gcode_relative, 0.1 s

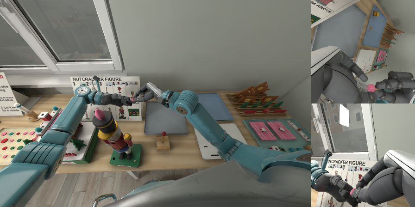R 451 -30 293, 22 81 -54, 96 -9 25, 0, tips 16 39 125, 16 56 126, 6 44 66. L 464 -2 275, -59 -72 37, -17 55 81, 14, tips 15 -27 124, 16 -67 125, 6 -44 74. Base. Head -16 48. Camera 111 -22 623, 64 -18 -74, -28 -96 0

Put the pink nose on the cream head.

T2 G91 G1 X-0.9 Y-1.3 Z1.0 A0.2 B0.0 C0.0 S14.2
